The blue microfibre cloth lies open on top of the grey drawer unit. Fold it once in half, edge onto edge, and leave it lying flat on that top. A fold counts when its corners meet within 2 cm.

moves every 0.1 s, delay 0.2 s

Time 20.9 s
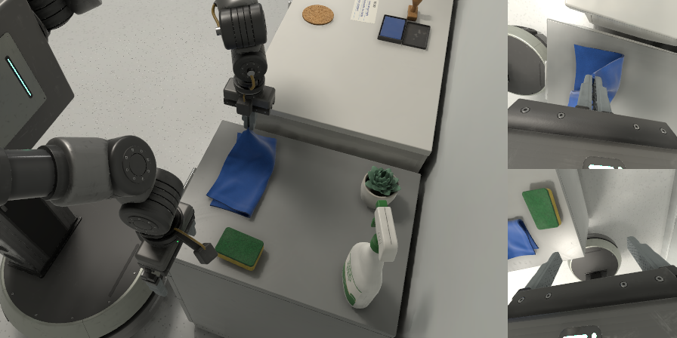C555 R464680322500600500467500406110e420571295 L496700419500600500595500469004e477608472

hold
hold
L492510506
L485522513e498510513
L482532517
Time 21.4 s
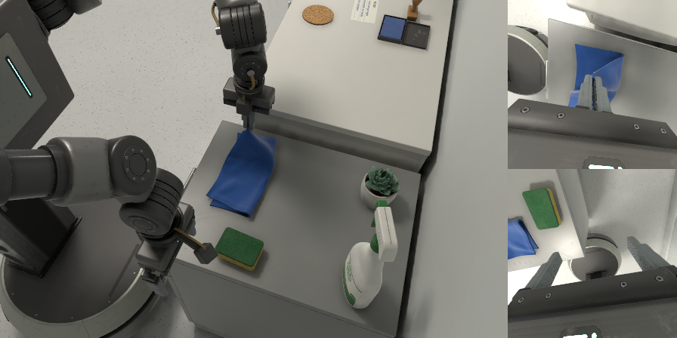C555 R464680322500600500467500406110e420571295 L495700419500600500595500469004e477607472

L486534516
L491533512
L496528508
L499516504
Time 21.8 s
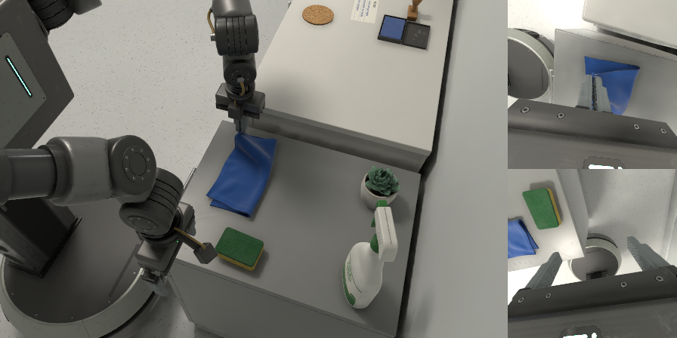C555 R464680322500600500467500406110e420571295 L490711425500600500595500469004e477614477

hold
hold
L499500499
hold
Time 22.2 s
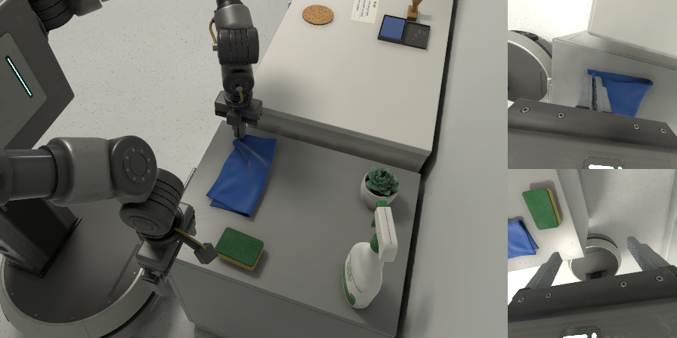C555 R464680322500600500467500406110e420571295 L489718427500600500595500469004e477619478

L500500500500500500522
hold
hold
hold
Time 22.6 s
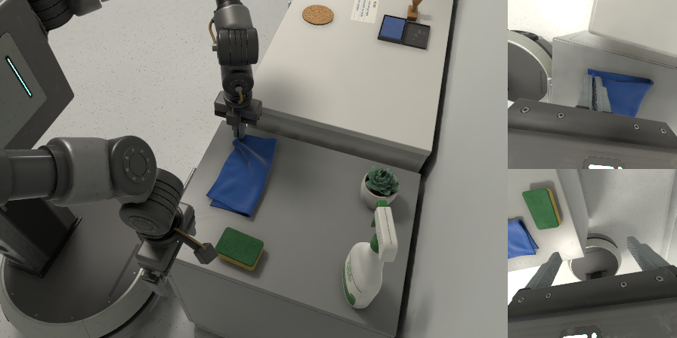C555 R464680322500600500467500406110e420571295 L489718427500600500595500469007e477619478

L499492497
L498479493
L494469483500499500500
L488468469500498500500
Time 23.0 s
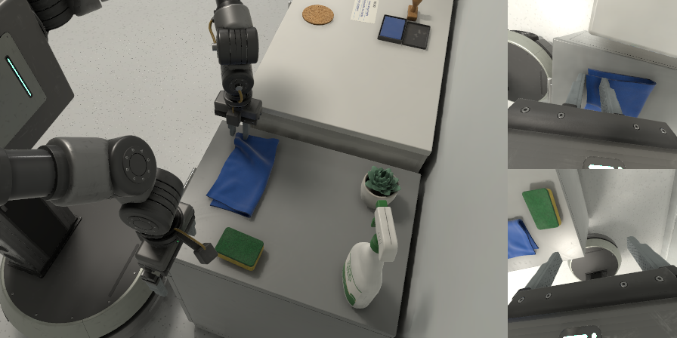C555 R464680322500600500467500406110e420571295 L488717427500600500595500469026e477618478

L484475457500498500500e509482463
L482485449500498500500e511487453
L481495448500497500500e510494448
L480503447
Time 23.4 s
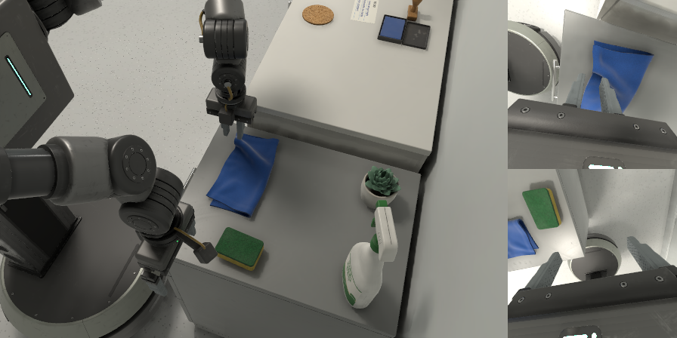C555 R464680322500600500467500406110e420571295 L484706415500600500596500471026e478611470

L482508451500498500500
L484511458500498500500
L489510472
L495505486
